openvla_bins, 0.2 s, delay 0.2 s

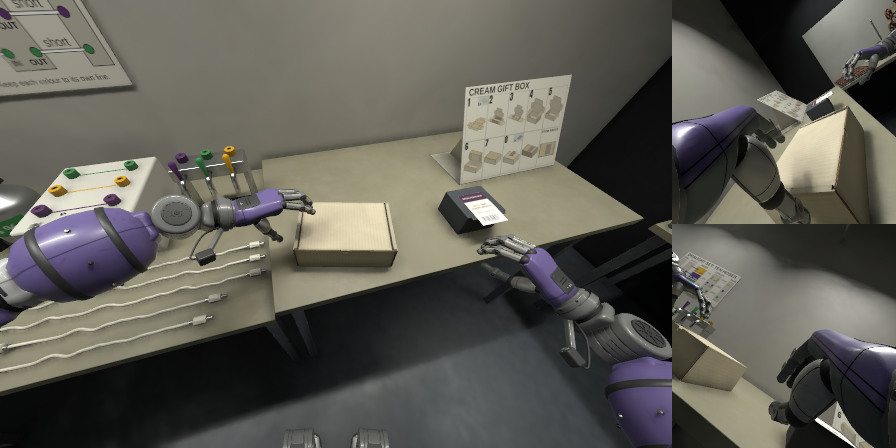R 334 78 497, -48 -15 87, -33 -88 -33, 27, tips 16 27 124, 21 68 125, 4 69 125, -12 71 122. L -98 0 521, 47 35 81, -74 66 14, 88, tips 15 5 125, 21 -98 126, 4 -98 125, -13 -99 122. Base. Head 0 50. Camera 520, 0 -64 -76

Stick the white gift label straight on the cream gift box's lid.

155 114 141 134 141 149 85 128 128 128 128 128 128 128 128 128 128 128 128 128 128 128 128 128 128 233 128 128 128 128 128 128 128 128 128 128 128 128 128 128 128 128 128
